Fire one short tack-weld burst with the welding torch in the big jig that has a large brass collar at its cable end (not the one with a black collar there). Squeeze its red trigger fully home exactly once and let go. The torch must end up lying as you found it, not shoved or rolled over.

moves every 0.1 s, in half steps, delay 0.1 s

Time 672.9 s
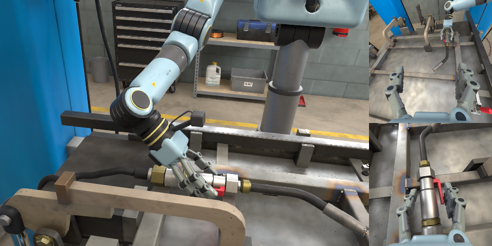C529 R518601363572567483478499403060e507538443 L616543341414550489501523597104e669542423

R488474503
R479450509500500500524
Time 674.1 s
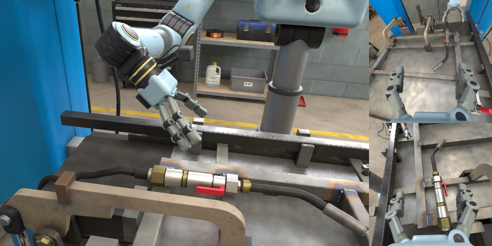C529 R511573374572568483478500403104e496544459 L616543341414550489501523597104e669542423

R500498503
hold
hold
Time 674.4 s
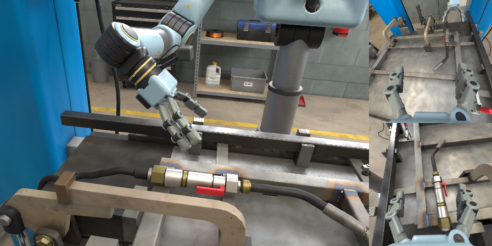C529 R512573374572567484478500403104e496544459 L616543341414550489501523597104e669542423

hold
hold
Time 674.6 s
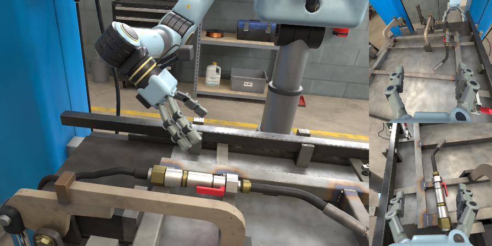C529 R512573374572567484478500403103e496544459 L616543341414550489501523597104e669542423

hold
hold
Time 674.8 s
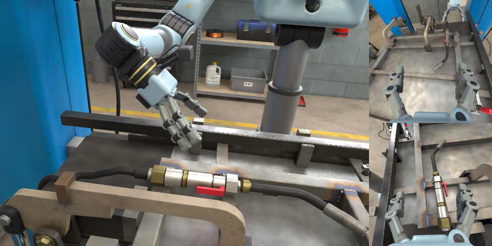C529 R511573374572567484478500403104e496544459 L616543341414550489501523597104e669542423

hold
hold
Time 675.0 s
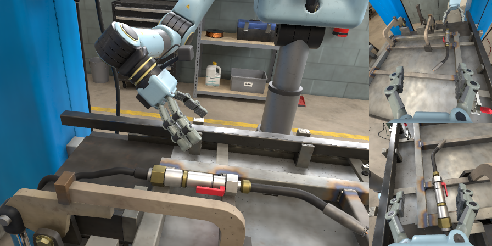C529 R511573374572567484478500403104e496544459 L616543341414550489501523597104e669542423

hold
hold
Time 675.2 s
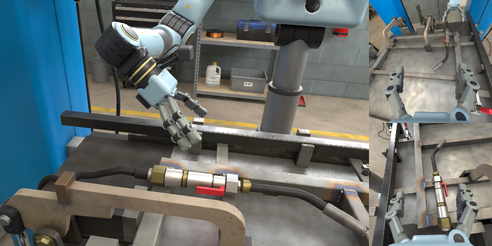C529 R511573374572567484478500403104e496544459 L616543341414550489501523597104e669542423

done
